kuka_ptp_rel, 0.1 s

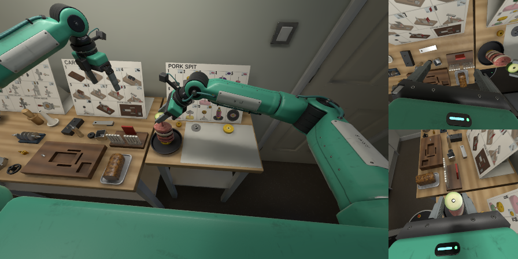R joints 76 15 -81 99 -95 52 -11, 523 177 199, -1 71 -71, 100 1 0, 45. L joints 91 60 -77 94 91 -104 15, 600 404 282, 0 0 -100, -33 -94 0, 110. Torso joints 697. Base. Head 5 52. Camera 131 8 622, 62 5 -79, 8 -100 0

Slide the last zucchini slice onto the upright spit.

R: GRIP(39.8)
